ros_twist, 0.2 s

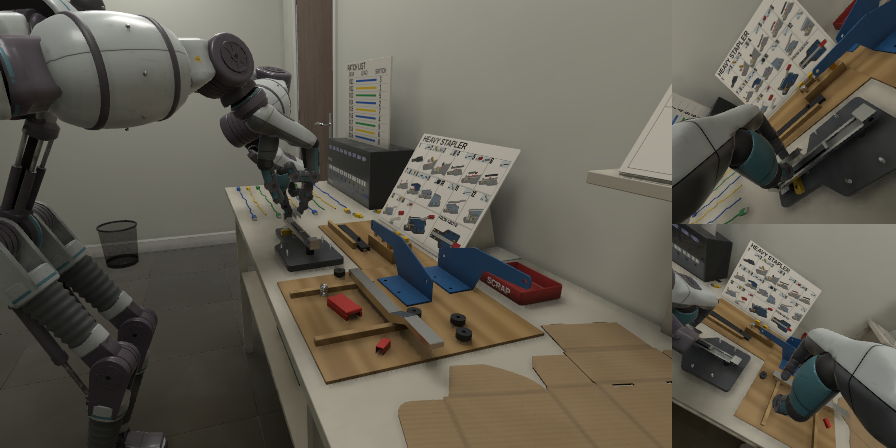R 561 -357 204, 0 3 -100, 98 22 0, 15, tips 22 33 153, 23 83 155, 9 55 93. L 576 -81 100, -4 26 -97, -97 -23 -2, 0, tips 22 -44 154, 24 -74 155, 9 -54 85. Camera 534 -1143 385, 14 95 -30, 99 -14 0

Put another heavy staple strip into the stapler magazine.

right_twist: {linear: {x: -0.002, y: -0.008, z: 0.000}, angular: {x: -0.05, y: -0.02, z: 0.01}}
right_gripper: {position: 0.015}
right_thumb: {thumb_x: 0.000, thumb_y: 0.000, thumb_z: 0.000}
right_index: {index_x: 0.000, index_y: 0.000, index_z: 0.000}
right_middle: {middle_x: 0.000, middle_y: 0.000, middle_z: 0.000}
left_twist: {linear: {x: 0.003, y: -0.012, z: -0.054}, angular: {x: 0.00, y: 0.00, z: 0.00}}
left_gripper: {position: 0.000}
left_thumb: {thumb_x: 0.000, thumb_y: 0.000, thumb_z: 0.000}
left_index: {index_x: 0.000, index_y: 0.000, index_z: 0.000}
left_middle: {middle_x: 0.000, middle_y: 0.000, middle_z: 0.000}
